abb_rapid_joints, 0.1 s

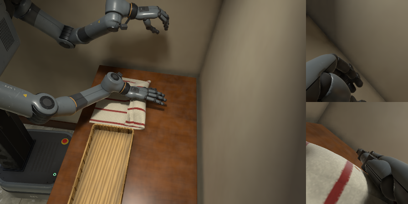R joints 52 6 -80 52 -10 -57 101, 682 73 -5, 37 -3 -93, 92 -7 37, 28, tips 58 103 74, 33 143 96, 6 153 101, -22 144 97. L joints 36 15 -12 100 -15 -70 31, 720 220 339, 55 16 -82, -81 -13 -57, 24, tips 17 -26 123, 25 -67 124, 6 -67 125, -14 -67 121. Torso joints 677. Base. Camera 673 -698 943, 4 64 -77, 100 4 8
T_ROB_R: MoveAbsJ [51.9,6.4,-79.6,52.2,-9.6,-56.7,101.4], vmax, fine, tool0;
T_ROB_R: g_MoveTo 27.8;
T_ROB_R: Set_thumb [57.7,103.4,73.8];
T_ROB_R: Set_index [33.3,142.5,96.4];
T_ROB_R: Set_middle [5.6,152.7,101.1];
T_ROB_R: Set_ring [-21.9,144.3,96.7];
T_ROB_L: MoveAbsJ [36.0,15.2,-11.5,100.3,-14.7,-69.6,30.9], vmax, fine, tool0;
T_ROB_L: g_MoveTo 24.3;
T_ROB_L: Set_thumb [16.8,-25.9,123.2];
T_ROB_L: Set_index [25.3,-66.7,124.3];
T_ROB_L: Set_middle [5.6,-66.9,124.6];
T_ROB_L: Set_ring [-14.4,-67.0,121.3];
Set_torso [677.1];
Set_base [0.0,0.0,0.0];

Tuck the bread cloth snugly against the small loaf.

T_ROB_R: MoveAbsJ [51.2,6.9,-79.7,53.9,-10.3,-57.9,101.5], vmax, fine, tool0;
T_ROB_R: g_MoveTo 28.3;
T_ROB_R: Set_thumb [58.4,103.1,74.1];
T_ROB_R: Set_index [33.4,143.1,95.8];
T_ROB_R: Set_middle [5.6,153.4,100.3];
T_ROB_R: Set_ring [-22.1,143.8,97.4];
T_ROB_L: g_MoveTo 24.7;
T_ROB_L: Set_thumb [16.8,-25.8,123.6];
T_ROB_L: Set_index [25.4,-66.6,124.3];
T_ROB_L: Set_middle [5.6,-66.8,124.7];
T_ROB_L: Set_ring [-14.5,-66.3,121.3];
